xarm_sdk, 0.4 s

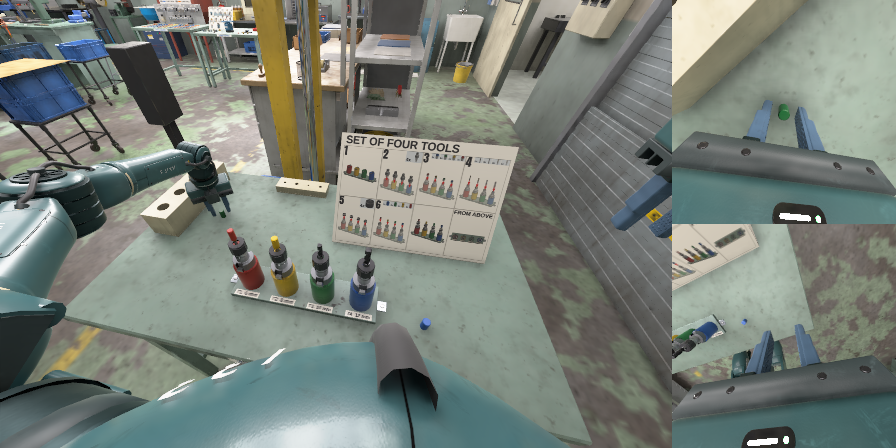R 393 -323 1104, 0 -1 -100, -12 -99 1, 31. L 576 492 808, 11 10 -99, 64 -77 0, 33. Base. Head 12 46. Camera 108 17 1317, 68 14 -72, 21 -98 0
right.set_servo_cartesian([393.4, -322.6, 1103.9, 179.7, 0.1, -6.8])
right.set_gripper_position(237)
left.set_servo_cartesian([576.4, 491.6, 808.1, -179.8, -8.6, 39.9])
left.set_gripper_position(256)
base.move(0.0, 0.0, 0.0)
head.move(11.9, 45.9)

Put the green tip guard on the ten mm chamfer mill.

right.set_servo_cartesian([393.4, -322.8, 1103.4, 179.7, 0.1, -6.9])
left.set_servo_cartesian([576.2, 492.4, 802.1, -179.8, -8.7, 39.8])
base.move(-0.1, 0.2, 0.0)
head.move(11.8, 45.8)
